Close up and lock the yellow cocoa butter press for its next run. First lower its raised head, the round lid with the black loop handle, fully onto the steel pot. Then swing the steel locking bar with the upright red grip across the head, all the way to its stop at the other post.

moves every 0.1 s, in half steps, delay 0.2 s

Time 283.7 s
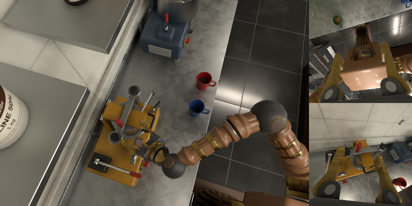C569 R473686296436550558567500574080e580639293 L545654224500600500531501595100e563616150

hold
hold
hold
hold
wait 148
done
